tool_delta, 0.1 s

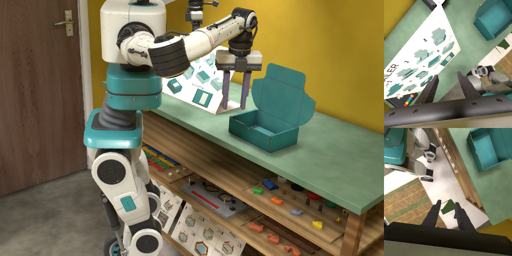R 146 462 1250, -1 100 9, 100 0 10, 43. L 35 450 1904, 5 100 0, 7 -1 -100, 60. Base. Camera 722, 2 40 92, 100 -4 0

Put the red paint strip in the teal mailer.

R500500500500500500500 L472458507501494501500
